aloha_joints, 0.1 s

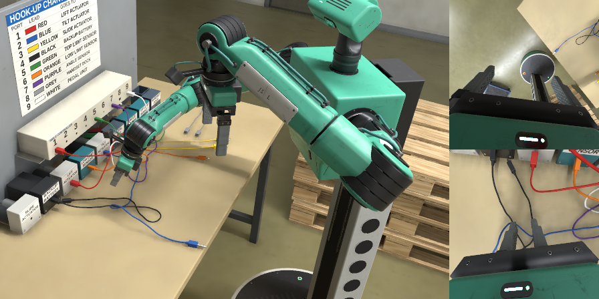R joints 54 34 -66 94 38 -86 71, 678 -205 908, 39 -13 -91, -32 -95 0, 27. L joints 131 52 -94 95 119 -115 49, 505 320 1403, 0 0 -100, 0 -100 0, 110. Torso joints 718. Base. Camera 752 1182 1968, -25 -79 -56, -96 25 8
[2.281, 0.914, -1.635, 1.660, 2.076, -2.012, 0.848, 1.00, 0.943, 0.595, -1.144, 1.635, 0.657, -1.494, 1.233, 0.24, 0.718, 0.000, 0.000, 0.000]

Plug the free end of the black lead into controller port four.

[2.281, 0.915, -1.635, 1.661, 2.077, -2.012, 0.848, 1.00, 0.932, 0.554, -1.159, 1.495, 0.609, -1.359, 1.155, 0.24, 0.718, 0.000, 0.000, 0.000]
